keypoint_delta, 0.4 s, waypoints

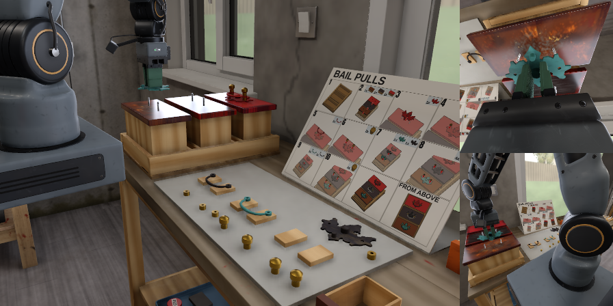R -207 155 1064, 0 100 0, -50 0 87, 15. Base. Camera 376, 0 32 95, 100 0 0

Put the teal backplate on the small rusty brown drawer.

R496510499494499511508499487 B500500500
